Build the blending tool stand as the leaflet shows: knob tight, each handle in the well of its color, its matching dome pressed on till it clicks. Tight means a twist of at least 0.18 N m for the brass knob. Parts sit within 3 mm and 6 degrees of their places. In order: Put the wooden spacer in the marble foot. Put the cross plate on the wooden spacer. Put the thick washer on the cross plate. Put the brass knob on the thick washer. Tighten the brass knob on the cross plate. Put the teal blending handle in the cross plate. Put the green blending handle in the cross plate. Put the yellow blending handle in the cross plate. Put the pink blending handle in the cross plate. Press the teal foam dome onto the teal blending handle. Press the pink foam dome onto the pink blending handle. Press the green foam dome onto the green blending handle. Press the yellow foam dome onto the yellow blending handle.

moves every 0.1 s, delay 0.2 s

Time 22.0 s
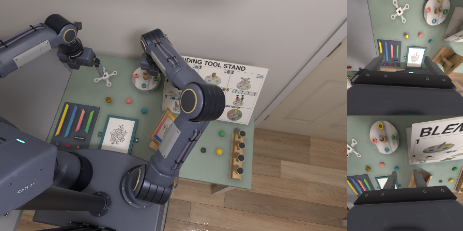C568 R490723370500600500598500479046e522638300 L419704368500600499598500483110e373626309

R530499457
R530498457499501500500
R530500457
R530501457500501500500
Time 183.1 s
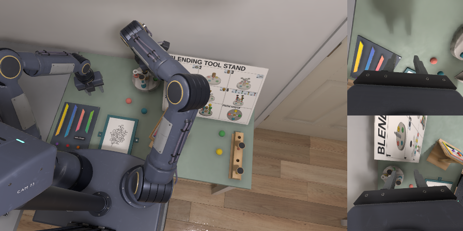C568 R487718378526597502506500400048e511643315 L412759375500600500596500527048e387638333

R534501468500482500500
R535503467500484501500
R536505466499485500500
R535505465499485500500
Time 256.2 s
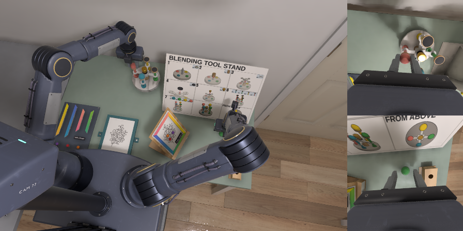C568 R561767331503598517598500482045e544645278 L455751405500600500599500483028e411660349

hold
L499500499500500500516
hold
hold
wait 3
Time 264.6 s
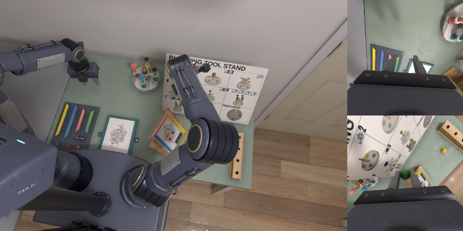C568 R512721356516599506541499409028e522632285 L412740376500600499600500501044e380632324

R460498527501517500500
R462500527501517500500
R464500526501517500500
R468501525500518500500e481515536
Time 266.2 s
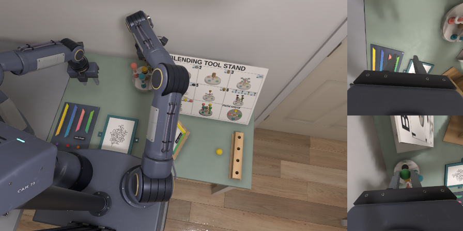C568 R481734400517598495475499403028e499658333 L412740376501600499600499501044e379632324

R500519499
R500514499
R501507499
R501502499
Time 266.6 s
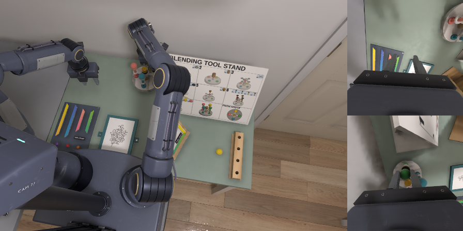C568 R481744401517598495475500403028e500663336 L412740376501600499600499501044e379632324

hold
hold
hold
hold
hold
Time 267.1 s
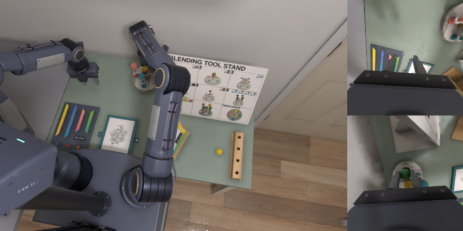C568 R481745401517598495475500403028e501663336 L412740376501600499600499501044e379632324

R500500498
hold
R501499499
hold
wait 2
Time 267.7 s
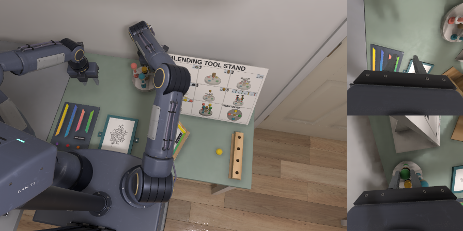C568 R481746401517598496475500403028e501663336 L412740376501600499600499501044e379632324

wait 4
R500500498
R501501498
R501502498
R501503498
R501504497500500501500
R501504498
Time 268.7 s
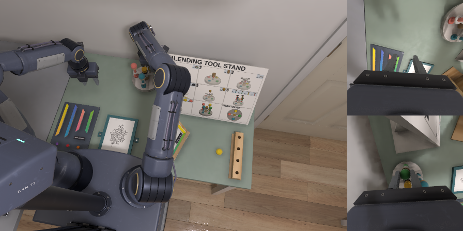C568 R481746400517598495475500403028e501663336 L412740376501600499600499501044e379632324

R500503499
R500502499
R500501499
hold
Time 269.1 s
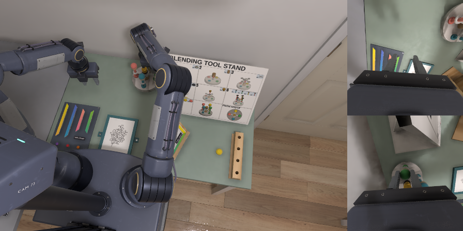C568 R482748400516599495475499403028e502663336 L412740376501600499600499501044e379632324

hold
R500501499
hold
R501501499
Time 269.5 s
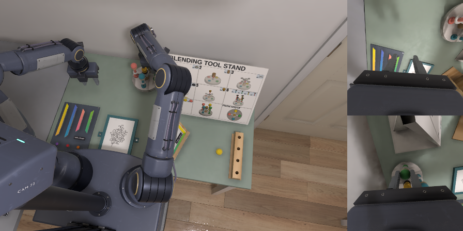C568 R481748400516599495475499403028e502664336 L412740376501600499600499501044e379632324

R501502499
R501504499
R501505499
R501506499
R502507499
hold
R501508499
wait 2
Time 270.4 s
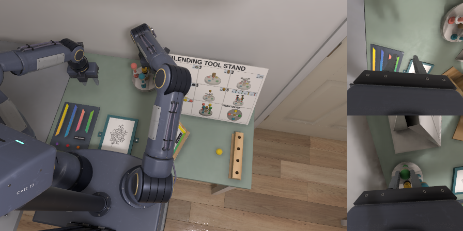C568 R482749400516599495475499403028e501664336 L412740376501600499600499501044e379632324

R501507498
hold
R501505498
R501503498
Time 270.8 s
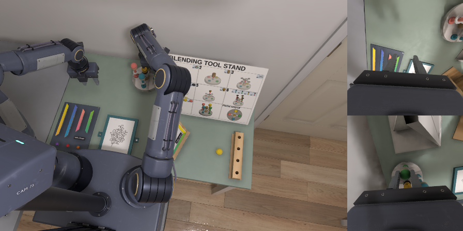C568 R482749400516599496475500403028e501664336 L412740376501600499600499501044e380632324

R501501499
R501499499
R500497499
R500495499
R500495499
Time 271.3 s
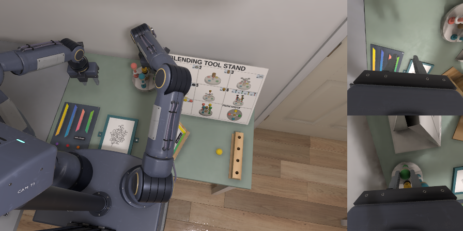C568 R482748400516599495475499403028e501664336 L412740376501600499600499501044e379632324

hold
R500498499
hold
hold
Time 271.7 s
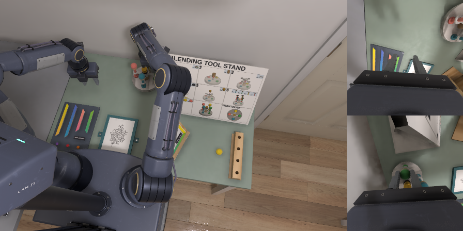C568 R482747400516599495475499403028e501663335 L412740376501600499600499501044e379632324

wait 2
R500500499
R500501499
R500502499
R501503499
R501503499
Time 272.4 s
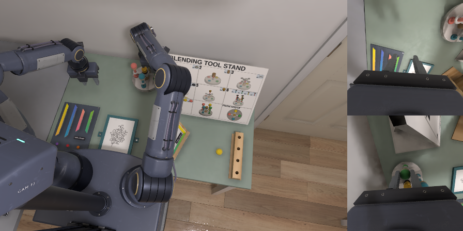C568 R482747400516599495475499403028e501663335 L412740376501600499600499501044e379632324

hold
hold
R500500499
hold
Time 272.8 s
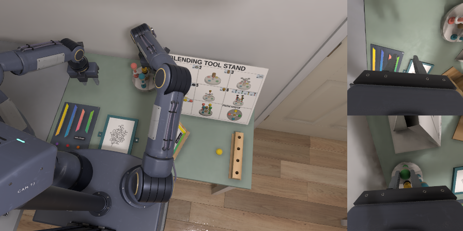C568 R482748400516599495475499403028e501664336 L412740376501600499600499501044e379632324

hold
R500500499500500500516
hold
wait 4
R500498499
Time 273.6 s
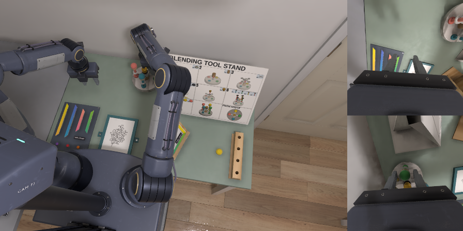C568 R482749400516599495475499403044e501664336 L412740376501600499600499501044e379632324

R500496499
R500492499
R500488499
R500485499
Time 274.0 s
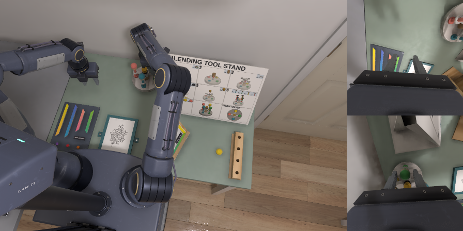C568 R482747400516599495475499403044e501663335 L412740376501600499600499501044e379632324

R500484499
R500486499
R500490499
R501494499
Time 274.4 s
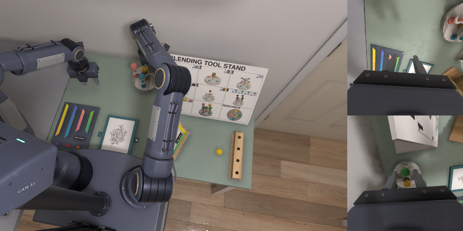C568 R482741400516599495476499403044e501661334 L412740376501600499600499501044e379632324

hold
hold
hold
R500495499
R499488498
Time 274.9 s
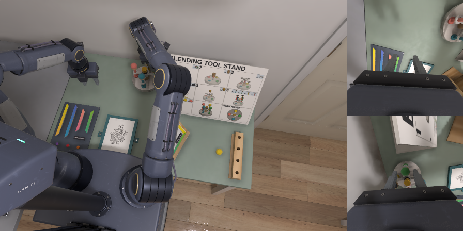C568 R482740400516599495475499403044e501660334 L412740376501600499600499501044e379632324

R499477497
R498470493e502489493
R495466483500498500500e505482486 Le498501502
R493469472500496499500e507476479
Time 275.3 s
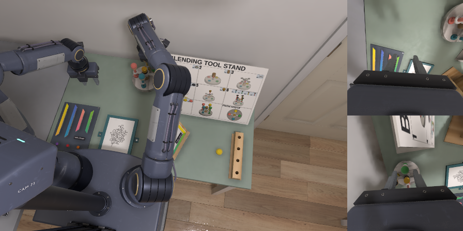C568 R481732399516599495476499403044e501657331 L412740376501600499600499501044e379632324

R495476461500494499500
R502485455500493500500
R511492459500489500500
R518496467500485500500
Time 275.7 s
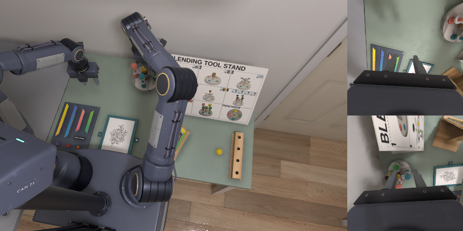C568 R480722384517599497483500401044e506645320 L412740376501600499600499501044e379632324

R524497472499483500500
R529497473499483500500
R534497472499482500500
R538498470500482500500
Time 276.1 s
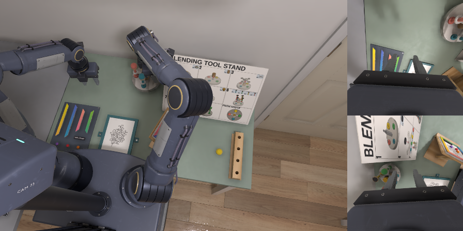C568 R489720372517598501507500400044e514638306 L412740376501600499600499501044e379632324

R540498468500483500500
R539497467500483500500
R535498468499483500500
R531500470499483500500
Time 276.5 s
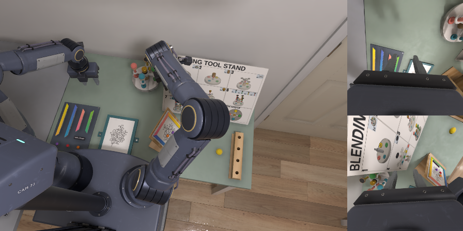C568 R503720361517598505529500404044e520633293 L412740376501600499600499501044e379632324

R531501471500483500500
R532501470500483500500
R534501468500482500500
R534500467500482500500
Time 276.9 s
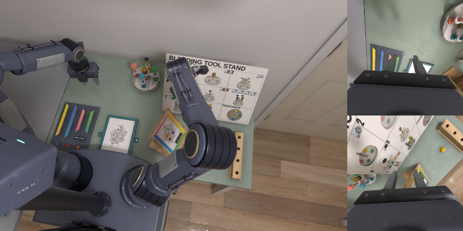C568 R517720348514599509552500415044e521629276 L412740376501600499600499501044e379632324

R535499466499482499500
R534500467499482499500
R533501467500482500500
R533501466500482500500
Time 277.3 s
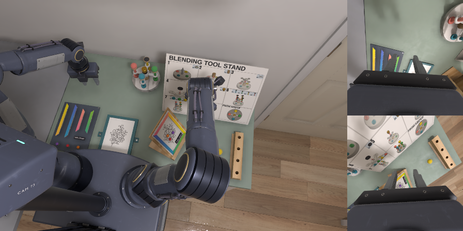C568 R532720335512599512572500431044e515626261 L412740376501600499600499501044e379632324

R531501468500482499500
R527504472500482499500
R525509476500483500500
R521515479499484500500
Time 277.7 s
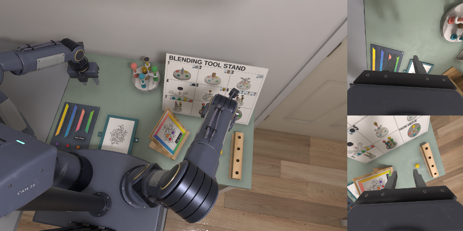C568 R546722320508598516589500455044e508624252 L412740376501600499600499501044e379632325

R518526481499487499500
R514534483500491499500
R508541487500493500500
R504545491500494500500
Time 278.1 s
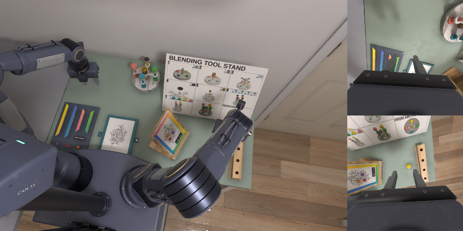C568 R554730313505599516596500471044e510625255 L412740376501600499600500501044e379632325

R502547493500494500500
R501544494500494499500
R500538496500496499500e528516518
R499532498
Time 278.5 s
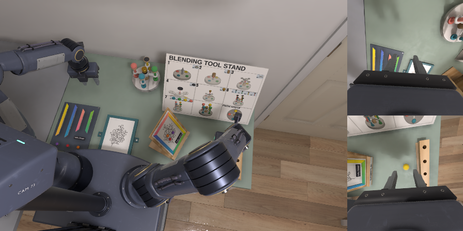C568 R556750310503599517598500480044e521628264 L412740376500600499600500501044e379632325

R499527498
R498524499
R499516499
R499509498
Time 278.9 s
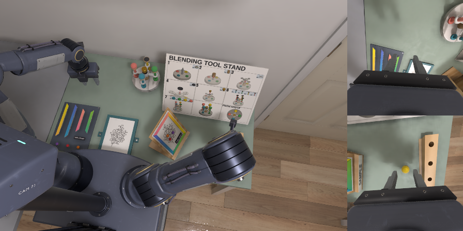C568 R555765309503599517598500482044e534636273 L412740376500600499600500501044e379633324

R500504498
hold
hold
hold
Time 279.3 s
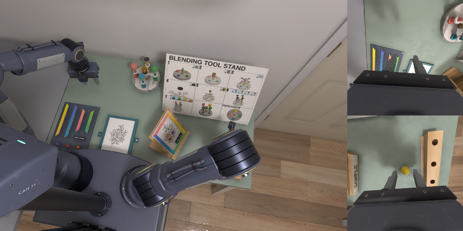C568 R556767309503599517598500482044e536638274 L412740376500600499600500501044e379633324

hold
hold
R499499500
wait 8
R499501499
R499504499
R500508498
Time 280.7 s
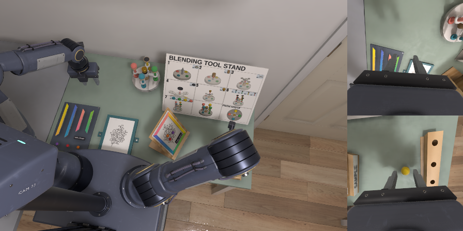C568 R555767309504599517598499482044e536638274 L412740376500600499600500501044e379633324

R500512498
R499514498
R499514499500500500497
R500511499
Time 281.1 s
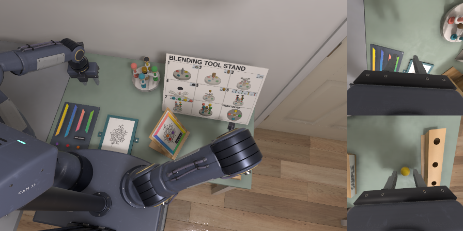C568 R556771309503599517598500482044e538640276 L412740376500600499600500501044e379633324

R500508499500500500496
R499504499
R499502499
hold
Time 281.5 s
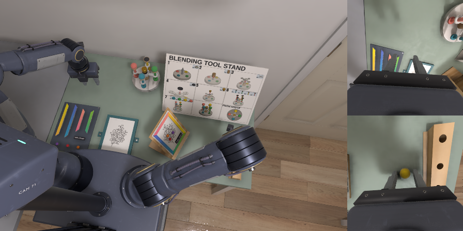C568 R556776309503599516598500482040e542644278 L412740376500600499600500501044e379633324

hold
R500499500500500500492
hold
R499499499500500500492
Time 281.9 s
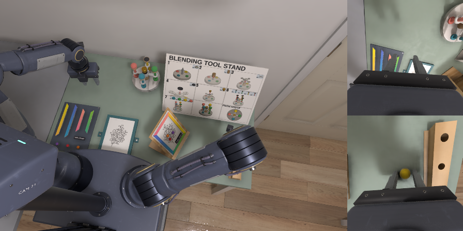C568 R556777309503599516598500482040e542645279 L412740376500600499600500501044e379633324

R499499499
R499499499501500499492
hold
R499499499500500500500
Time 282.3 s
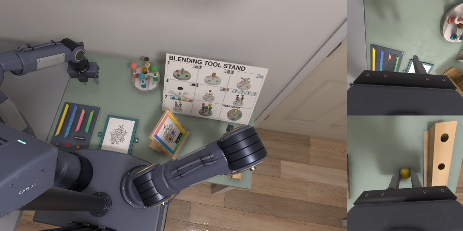C568 R556777309503599516598500482028e542645279 L412740376500600499600500501044e379633324

hold
hold
R500497500
R500493500
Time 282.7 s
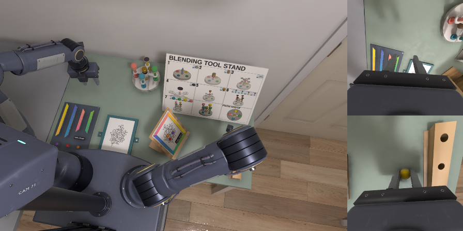C568 R556777309503599517598500482028e542644279 L412740376500600499600500501044e379633324

R499486500
R499480499
R499472499
R498464500
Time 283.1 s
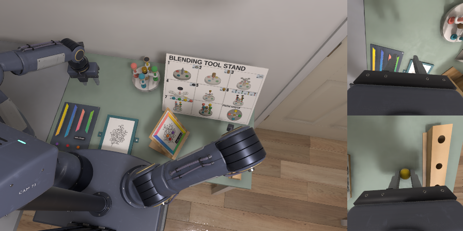C568 R556773309504599517598499482028e539641276 L412740376500600499600500501044e379633324

R497456500500499500500
R496451500500498500500
R495448501500498500500
R493450504
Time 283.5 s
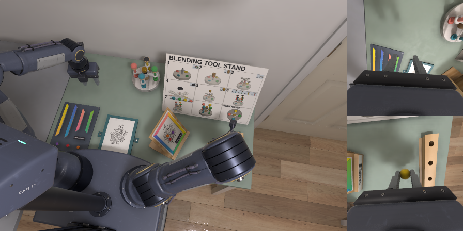C568 R555757309504599517599499483028e525631267 L412740376500600499600500501044e379633324

R489451509500498501500
R483455515
R476463523500498500500
R470471529500498500500
